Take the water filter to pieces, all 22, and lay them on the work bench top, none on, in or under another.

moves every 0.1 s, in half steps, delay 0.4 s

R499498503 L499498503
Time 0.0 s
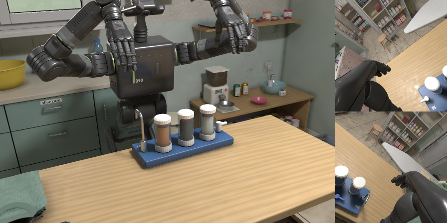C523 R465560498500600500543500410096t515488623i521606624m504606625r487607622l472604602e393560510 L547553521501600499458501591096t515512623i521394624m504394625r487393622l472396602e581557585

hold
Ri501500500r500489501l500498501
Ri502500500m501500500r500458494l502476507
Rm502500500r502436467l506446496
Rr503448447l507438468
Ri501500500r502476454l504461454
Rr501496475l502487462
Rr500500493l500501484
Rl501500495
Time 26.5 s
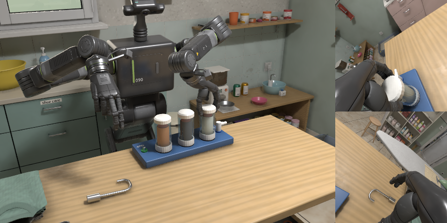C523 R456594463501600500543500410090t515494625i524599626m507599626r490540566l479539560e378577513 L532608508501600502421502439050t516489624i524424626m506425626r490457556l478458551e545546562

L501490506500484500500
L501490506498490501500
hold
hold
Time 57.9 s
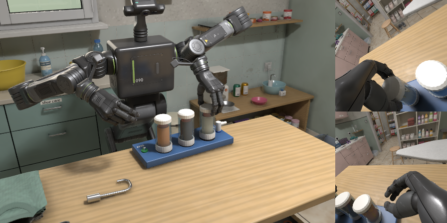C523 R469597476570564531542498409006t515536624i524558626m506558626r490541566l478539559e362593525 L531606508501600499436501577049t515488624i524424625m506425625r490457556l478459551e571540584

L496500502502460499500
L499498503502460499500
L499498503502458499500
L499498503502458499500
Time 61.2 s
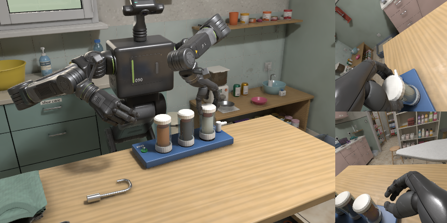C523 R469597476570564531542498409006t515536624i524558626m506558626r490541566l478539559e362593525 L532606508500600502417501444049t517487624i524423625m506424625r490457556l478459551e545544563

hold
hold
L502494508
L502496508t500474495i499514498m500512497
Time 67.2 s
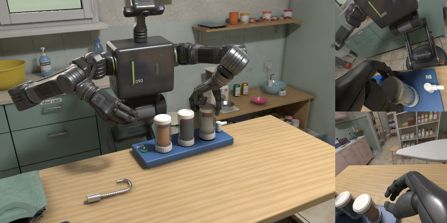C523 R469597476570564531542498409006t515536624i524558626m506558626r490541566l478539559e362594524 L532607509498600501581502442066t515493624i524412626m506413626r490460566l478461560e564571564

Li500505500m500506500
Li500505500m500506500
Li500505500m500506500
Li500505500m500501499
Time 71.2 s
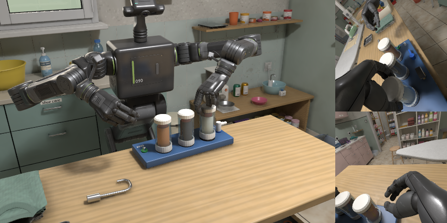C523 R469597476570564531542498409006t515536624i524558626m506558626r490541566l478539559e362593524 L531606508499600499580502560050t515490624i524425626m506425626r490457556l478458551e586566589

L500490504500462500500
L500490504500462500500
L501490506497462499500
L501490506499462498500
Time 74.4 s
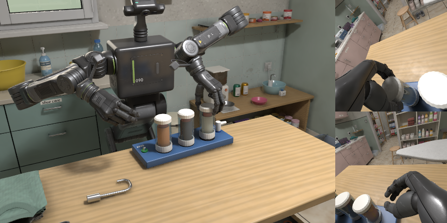C523 R470597476570564531542498409006t515536624i524558626m506558626r490541566l478539559e362593525 L531606507502600500418502557050t516490624i524425626m506425626r490457556l478458551e564538579

hold
hold
L494492501500486500500
L494492501500472500500
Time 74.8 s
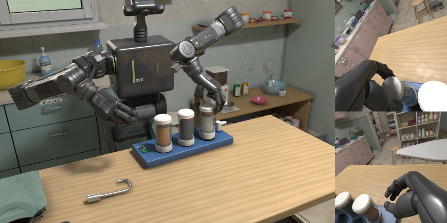C523 R470597476570564531542498409006t515536624i524558626m506558626r490541566l478539559e362593525 L532606507502600501410502543050t516490624i524425626m506425626r490457556l478458551e561538576

L494492501500464500500
L495492503498462501500e470498482
L494492501498462501500
L494492501498462501500
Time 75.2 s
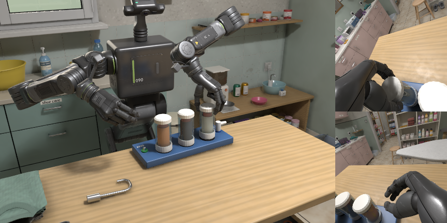C523 R470597476570564531542498409006t515536624i524558626m506558626r490541566l478539559e362593525 L532606507502600500408502540050t516490624i524425626m506425626r490457556l478458551e560539576

L494492501500462500500
L494494501500462500500
R499498503 L496492500500462500500
L496492500498462501500
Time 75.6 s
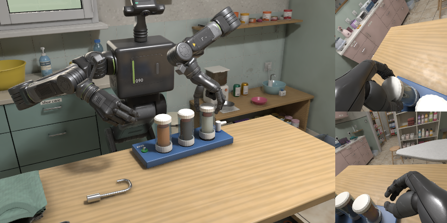C523 R469597476570564531542498409006t515536624i524558626m506558626r490541566l478539559e362593524 L532606508502600501401502515050t516490624i524425626m506425626r490457556l478458551e555539572

L496492500498462501500
L496492500498462501500e476506486
L496492500498462501500
L496492500500462500500
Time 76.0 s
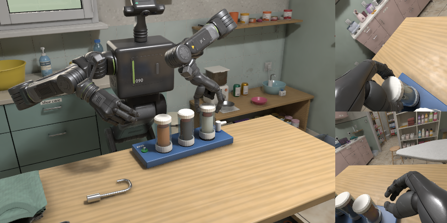C523 R469597476570564531542498409006t515536624i524558626m506558626r490541566l478539559e362593524 L532606508502600502401502489050t516490624i524425626m506425626r490457556l478458551e551541568

L496492500500462500500t502478497m499516494
L495492498498466501500
L495492498498478501500
hold
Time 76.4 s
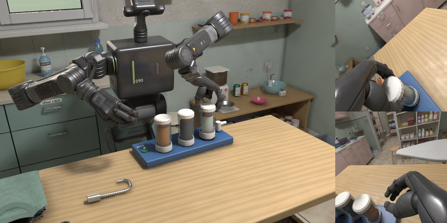C523 R469597476570564531542498409006t515536624i524558626m506558626r490541566l478539559e362593524 L532606508502600501407502464050t516490624i525425626m506425626r490457556l478458551e547543565

hold
L496498502
L496500502t501484498i498510498m500512496
L496500502t500494500i499503500m500504499
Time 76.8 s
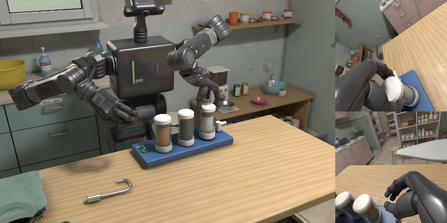C523 R469597476570564531542498409006t515536624i524558626m506558626r490541566l478539559e362593524 L532606508501600502417502444050t516489624i524425626m505425626r490457556l478458551e545545563

L496500502t500501500i500499500m500499500
Li500499500m500499500
Lt500502500i500499500m500499500
Lt500503500i500499500m500499500
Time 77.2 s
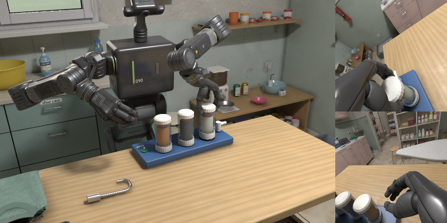C523 R469597476570564531542498409006t515536624i524558626m506558626r490541566l478539559e362593524 L532606508501600502417502444050t516490624i524424626m505424626r490457556l478458551e545545563

Lt500505500i500494500m500494500r500501501l500501501
Lt499509500i500486499m501486499r500501502
L499498503500498500500t499511500i499482499m501482499r500502506l501502505
L502498504t499507500i499489500m501489500r500501504l501501504
L502498504t499501500i499497500r500503505l501501506
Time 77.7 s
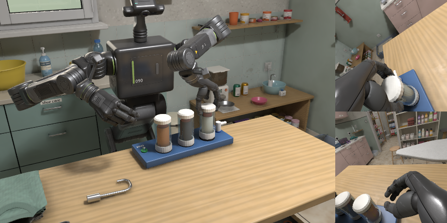C523 R469597476570564531542498409006t515536624i524558626m506558626r490541566l478539559e362593524 L532606507501600502417502444055t516492624i524421626m505421626r490457556l478458551e545546563

Lm500501500r500502504
Ll500501504
Lr500500502l500500502
L501496502500502500500l500500501
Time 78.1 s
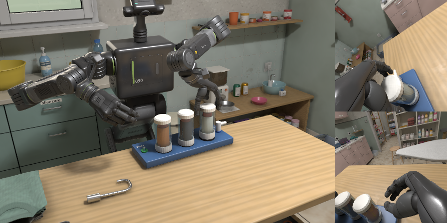C523 R469597476570564531542498409006t515536624i524558626m506558626r490541566l478539559e362593524 L532607507501600502418502443083t515503625i524404625m506405625r490459560l479460555e545546563

L501486502500514500500r500499501
L500476500500528500500r500499501
L499478503498540501500r500499501e508474519
L500490504498550501500
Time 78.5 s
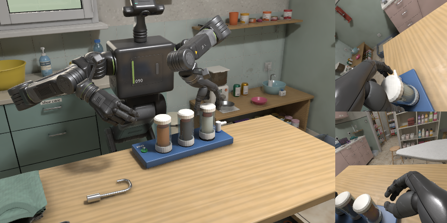C523 R469597476570564531542498409006t515536624i524558626m506558626r490541566l478539559e362593524 L532607508501600502418502443080t515501625i523406625m506406625r490461564l479461559e545546563

L500496504500568500500
L499496503500586500500
L500496504500596500500e553476544
L500498504500596500500
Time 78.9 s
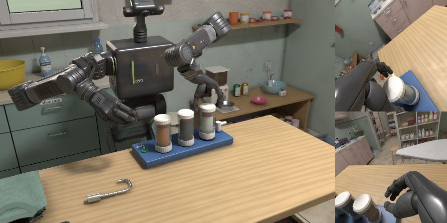C523 R469597476570564531542498409006t515536624i524558626m506558626r490541566l478539559e362593524 L531603507501600501408502462080t515501625i523406625m506406625r490460566l479461559e546543565

L499498503498598501500
L501502502501598502500e573508554
L504498503500598500500
L502498504498600501500
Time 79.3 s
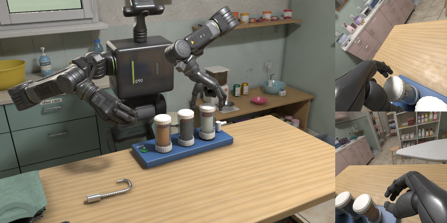C523 R469597476570564531542498409006t515536624i524558626m506558626r490541566l478539559e362593524 L531603508502600501402502520080t515501625i523406625m506406625r490460566l479461559e554538572

L500498504499600503500e572536557
L502498504499598503500
L501496502498596501500
L501498502498594501500
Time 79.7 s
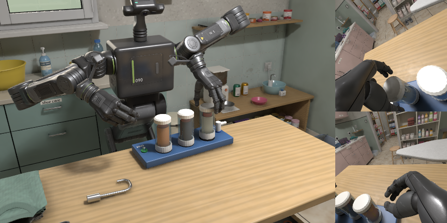C523 R469597476570564531542498409006t515536624i524558626m506558626r490541566l478539559e362593524 L530603508502600500438502578080t515501625i523406625m506406625r490460566l479461559e568539582

L503498501501592502500
L503498501501590502500
L503498501499592503500e517572486
Re502500499 L503498501498594501500
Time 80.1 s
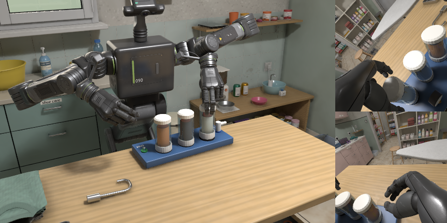C523 R469597476570564531542498409006t515536624i524558626m506558626r490541566l478539559e362593524 L530603509501600498501502600080t515501625i523406625m506406625r490460566l479461559e581547593

L504500503500596500500
L499494503500598500500
L497504504501600502500
L500500500500600500500
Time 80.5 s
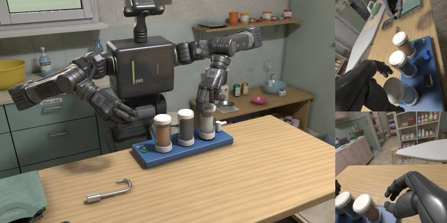C523 R469597476570564531542498409006t515536624i524558626m506558626r490541566l478539559e362594524 L530603509500600498561501580080t515501625i523406625m506406625r490460566l479461559e587559593

L500500500500600500500
L499498503500600500500e428496426
L500498504500598500500
L502496504499600498500e411484432
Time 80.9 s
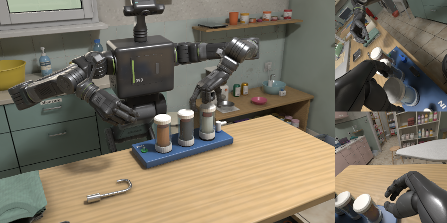C523 R469597476570564531542498409006t515536624i524558626m506558626r490541566l478539559e362593525 L531603509498600499597502524080t515501625i523406625m506406625r490460566l479461559e583569583

L501496502499588498500e416470446
Re502496499 L500498504500568496500e425444466
L502504504500550496500e438438482
L504508503499540498500e445446487
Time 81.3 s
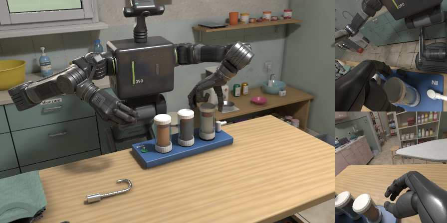C523 R469597476570564531542498409006t515536624i524558626m506558626r490541566l478539559e362594524 L532604509497600500590503457080t515501625i523406625m506406625r490460566l479461559e570570569

Re502502499 L504518503500528500500e461476487
L504510500500514500500
L503498501
hold
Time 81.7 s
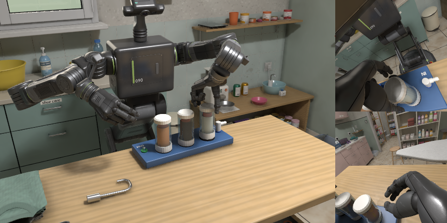C523 R469596476570564531542498409006t515536624i524558626m506558626r490541566l478539559e362593524 L532604509498600501561502421080t515501625i523406625m506406625r490460566l479461559e556561561

L500498504t500496500i500505500m500505500
hold
Lt500496500i500505500m500505500
Lt500496500i500505500m500505500
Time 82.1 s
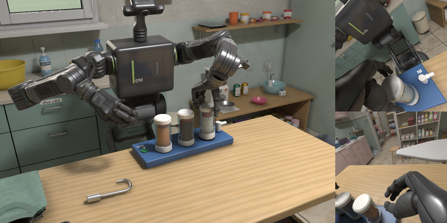C523 R469597476570564531542498409006t515536624i524558626m506558626r490541566l478539559e362593524 L532606508498600502554503416080t515501625i523406625m506406625r490460566l479461559e551558560

Lt500496500i500505500m500505500
Lt500496500i500505500m500505500
Lt500496500i500505500m500505500
Lt500496500i500505500m500505500
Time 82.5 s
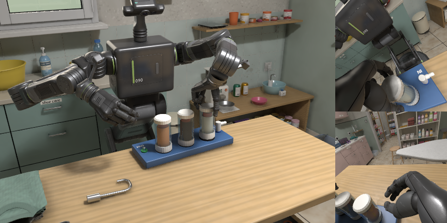C523 R469597476570564531542498409006t515536624i524558626m506558626r490541566l478539559e362593524 L532606508498600501554502416071t515497625i523411625m506411625r490460566l479461559e551558560

Lt500496500i500505500m500505500
Lt500496500i500505500m500505500
Lt500496500i501500500m500505500
Lt500501500m501500500
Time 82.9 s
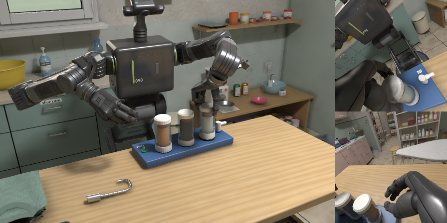C523 R469597476570564531542498409006t515536624i524558626m506558626r490541566l478539559e362593525 L532606508498600501554502416060t515492625i523417625m506417625r490460566l479461559e551558560

Lt500493499i500504499m500503499
Lt501484498i499508499m500507498r500500497l500500497
Lt501478497i499512499m500511498l501500497
Lm500511498r500500497
Lt502478496i499513498m500513497r500500497l501499498
Li499512498l500500498
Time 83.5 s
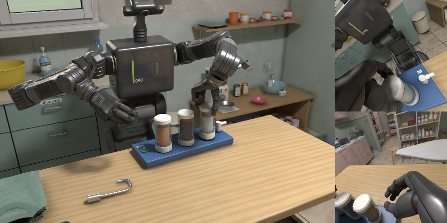C523 R469597476570564531542498409006t515536624i524558626m506558626r490541566l478539559e362593524 L532606508498600501554502416053t515488624i524420625m506421625r490460566l479461559e551558560

Lr500500497l500500498
L502498504r500500497l500500498
L505498504
Lm500512497r500499497l500499498
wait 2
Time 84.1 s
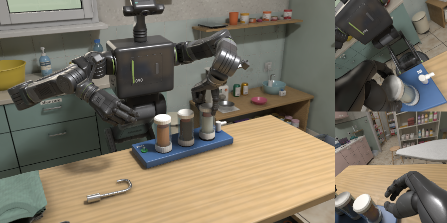C523 R469597476570564531542498409006t515536624i524558626m506558626r490541566l478539559e362593524 L532606508498600502554502416050t515487624i524422625m506422625r490460560l479460555e551558560

L504494503499488498500r499499499l500499499
L502490504499474498500e521504509
L502492504500454500500
L502492504498442501500r500498499e554508528
Re500496500 L502492504498434501500
L502494504498434501500
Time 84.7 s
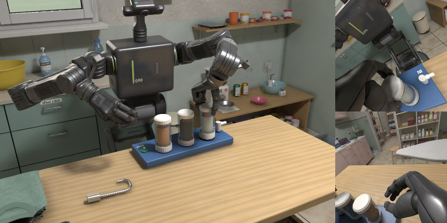C523 R469597476570564531542498409006t515536624i524558626m506558626r490541566l478539559e362593524 L532606508498600501556502417050t515487624i524422625m506422625r490459557l479459552e551558560

L502494504500434500500e559512541
Re502500499 L501492502500434500500
L503492501498432501500
L503492501498432501500
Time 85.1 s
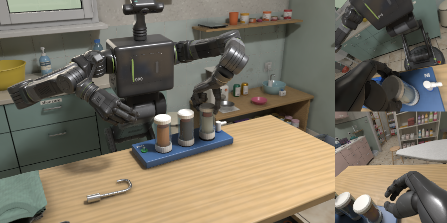C523 R469596476571564531542497409006t515536624i524558626m506558626r490541566l478539559e362592525 L532606509498600500582502442050t514487624i525422625m507422625r490457556l478458551e562559566

L501492502498432501500t504477497i498511499l500500499
L502492504498432501500e536476553
Re502500499 L502492504500434500500
L501492502500434500500
